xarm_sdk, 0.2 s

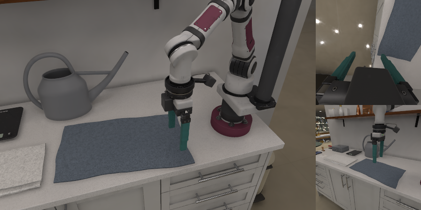R 343 241 1162, 0 0 -100, 0 -100 0, 80. Camera 526 699 1628, -22 -77 -60, -96 28 -1
arm.set_servo_cartesian([343.1, 241.0, 1161.6, -180.0, -0.1, 0.0])
arm.set_gripper_position(850)

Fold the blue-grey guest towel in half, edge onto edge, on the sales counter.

arm.set_gripper_position(802)
